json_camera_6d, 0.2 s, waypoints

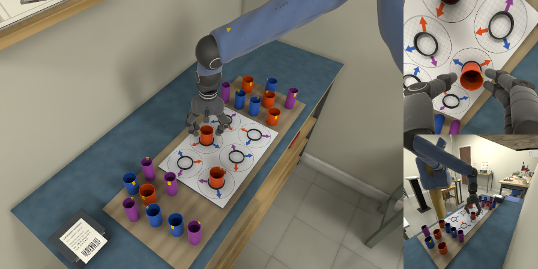R 20 -16 1080, 0 62 78, -99 -11 9, 59, tips 0 -41 177, 15 40 178, -15 40 178. Camera 887, 0 -65 -76
{"arm": {"position": [0.020, -0.016, 1.080], "rotation": [-0.142, 0.773, -0.618, -0.990, -0.111, 0.089], "gripper": 0.059, "thumb": [0.000, -0.041, 0.177], "index": [0.015, 0.040, 0.178], "middle": [-0.015, 0.040, 0.178]}}

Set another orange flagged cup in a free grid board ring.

{"arm": {"position": [0.021, -0.021, 1.075], "rotation": [-0.142, 0.777, -0.613, -0.990, -0.110, 0.089], "gripper": 0.062, "thumb": [0.000, -0.043, 0.177], "index": [0.015, 0.041, 0.178], "middle": [-0.015, 0.041, 0.178]}}
